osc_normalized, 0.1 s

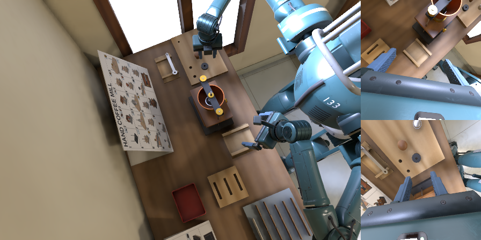R 330 -364 153, 0 0 -100, -94 34 0, 44. L 317 17 238, 28 -41 -87, -82 -58 0, 110. Base. Camera 576 215 1241, -3 -31 -95, -93 37 -9

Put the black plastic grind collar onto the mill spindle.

[0.008, -0.034, -0.067, 0.005, 0.005, 0.110, 0.12, 0.000, 0.000, 0.000, 0.000, 0.000, 0.000, -1.00, 0.000, 0.000, 0.000]
